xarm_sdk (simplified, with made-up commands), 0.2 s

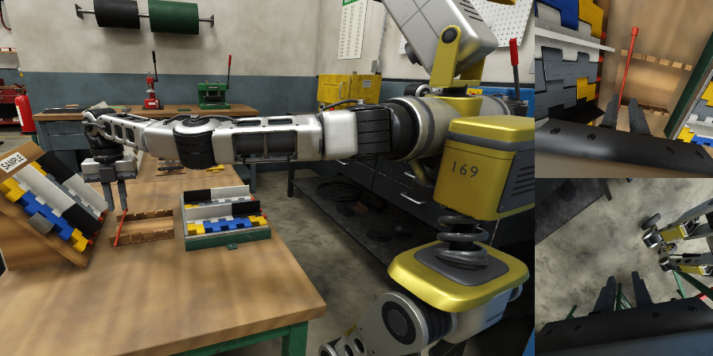R 291 -215 153, 0 0 -100, -91 41 0, 28. L 414 655 89, 0 -1 -100, -15 -99 1, 18. Base. Camera -355 612 412, 85 -41 -34, -43 -90 2
right.set_servo_cartesian([291.4, -214.7, 152.9, -179.8, 0.0, -114.4])
right.set_gripper_position(214)
left.set_servo_cartesian([414.5, 654.6, 88.8, 179.4, -0.2, -8.9])
left.set_gripper_position(139)
base.move(0.0, 0.0, 0.0)

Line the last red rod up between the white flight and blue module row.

right.set_servo_cartesian([291.4, -214.8, 152.8, -179.9, -0.1, -114.4])
left.set_servo_cartesian([415.3, 660.0, 65.6, 180.0, -0.1, -7.9])
base.move(0.2, 0.1, 0.0)
